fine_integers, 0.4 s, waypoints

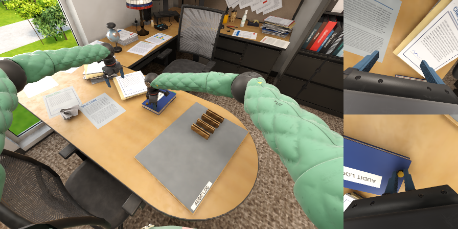R 859 138 50, 0 0 -100, -100 0 0, 17. L 992 407 152, 0 0 -100, 85 -52 0, 110. Base. Head 2 48. Camera 148 7 783, 66 2 -75, 3 -100 0
85929,13805,4983,22261,-22167,13,1702,99249,40706,15249,27391,15365,19,11000,0,0,0,315,8360

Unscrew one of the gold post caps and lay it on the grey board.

85910,13827,5033,26137,-17406,4,1002,99257,40713,15252,27246,15531,-34,11000,11,-1,0,251,8183
